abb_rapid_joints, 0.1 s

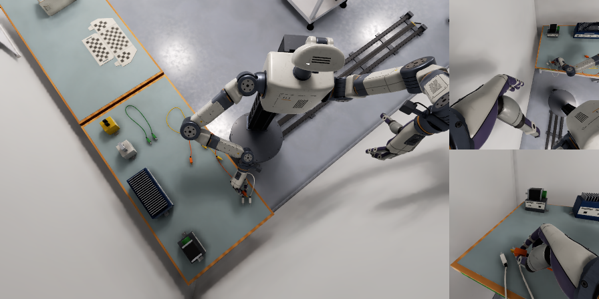R joints 52 51 -92 119 -7 -78 147, 534 -184 61, 54 35 -77, 68 -72 14, 3, tips 15 33 124, 16 57 125, 6 44 65, -10 42 58, -22 41 53. L joints 164 19 -128 53 154 -115 28, 385 155 721, -48 -8 -87, -87 16 46, 96, tips 15 12 123, 21 -106 124, 4 -106 125, -13 -107 122, -28 -104 102. Torso joints 770. Base. Camera 641 -352 1450, -24 4 -97, -4 100 5
T_ROB_R: MoveAbsJ [51.8,50.9,-91.9,119.4,-7.2,-77.7,146.9], vmax, fine, tool0;
T_ROB_R: g_MoveTo 3.1;
T_ROB_R: Set_thumb [15.5,32.7,124.4];
T_ROB_R: Set_index [15.9,57.4,125.4];
T_ROB_R: Set_middle [6.3,44.1,65.1];
T_ROB_R: Set_ring [-10.2,41.6,58.2];
T_ROB_R: Set_little [-21.6,40.7,52.8];
T_ROB_L: MoveAbsJ [163.8,18.6,-127.9,53.3,153.5,-115.0,27.9], vmax, fine, tool0;
T_ROB_L: g_MoveTo 96.0;
T_ROB_L: Set_thumb [15.1,12.0,123.1];
T_ROB_L: Set_index [21.1,-105.7,124.2];
T_ROB_L: Set_middle [4.0,-106.2,125.3];
T_ROB_L: Set_ring [-12.5,-106.9,121.5];
T_ROB_L: Set_little [-28.1,-104.4,102.2];
Set_torso [770.3];
Set_base [0.0,0.0,0.0];

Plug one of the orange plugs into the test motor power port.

T_ROB_R: MoveAbsJ [51.8,51.1,-91.9,119.4,-7.3,-77.5,147.0], vmax, fine, tool0;
T_ROB_R: g_MoveTo 0.0;
T_ROB_R: Set_thumb [15.5,39.7,122.4];
T_ROB_R: Set_index [16.9,51.3,123.4];
T_ROB_R: Set_middle [6.2,43.9,65.7];
T_ROB_R: Set_ring [-10.5,41.8,58.0];
T_ROB_R: Set_little [-21.1,40.5,53.5];
T_ROB_L: MoveAbsJ [163.8,18.3,-127.9,53.2,153.5,-115.0,27.9], vmax, fine, tool0;
Set_base [0.0,0.0,1.0];
